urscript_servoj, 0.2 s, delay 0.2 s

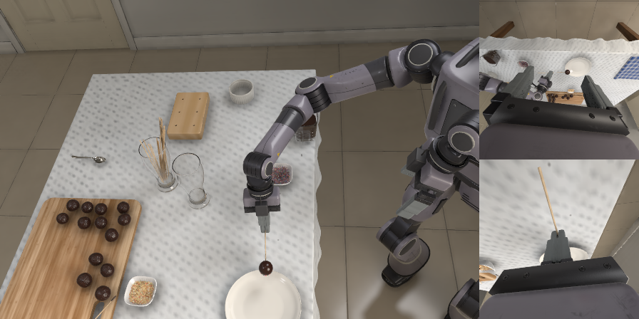R joints 57 44 -54 73 -106 78 150, 559 -314 834, 19 23 -95, -77 64 1, 1. L joints 117 15 -82 96 -72 84 -150, 390 -29 1147, 20 -28 -94, 82 57 0, 94. Torso joints 360. Camera 908 230 1968, -31 -54 -78, -77 62 -12
servoj([0.9887, 0.7724, -0.9462, 1.2738, -1.8567, 1.3629, 2.6182]) # right
rq_move(251) # right
servoj([2.0446, 0.2569, -1.4271, 1.6672, -1.2581, 1.4674, -2.6240]) # left
rq_move(1) # left
set_torso([0.360])

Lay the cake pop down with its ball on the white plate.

servoj([1.0504, 0.5703, -0.9912, 1.0792, -1.9526, 1.3126, 2.7110]) # right
rq_move(254) # right
